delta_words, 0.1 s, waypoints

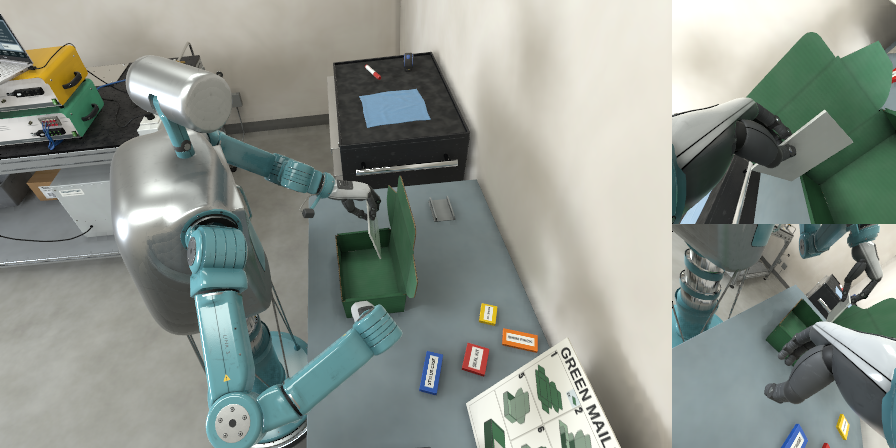R -18 870 508, 0 100 0, -13 0 99, 44, tips 15 18 124, 21 76 125, 4 76 125. L 13 784 814, 35 94 3, -93 35 -7, 0, tips 15 -41 123, 23 -53 125, 3 -56 124. Base. Camera 988, -7 70 71, 100 9 0

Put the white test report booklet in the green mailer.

R right 0 tipaway 0 open 1t500500500i500500500m500500500 L right 10 down 10 near 41 tipnear 1t505471485i496520490m501511494 B500500500
